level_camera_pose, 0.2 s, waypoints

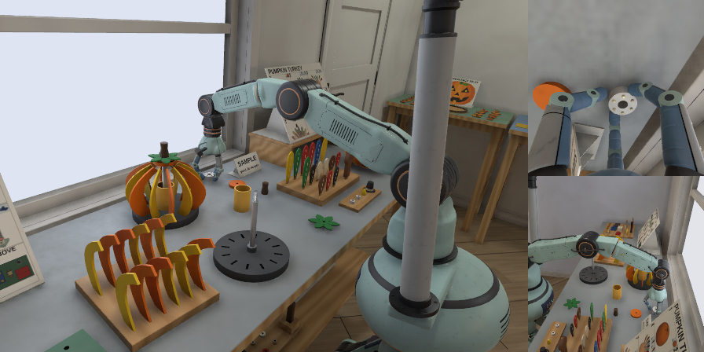R -145 545 1229, 0 100 0, -63 0 78, 37, tips 0 -23 144, 27 12 145, -25 11 145. Base. Camera 564, 3 40 92, 100 -8 0
R464636557500600500437500578037t500500500i500500500m500500500 B500500500

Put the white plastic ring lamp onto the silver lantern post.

R464633557500600500437500578042t500494502i498502501m499504501
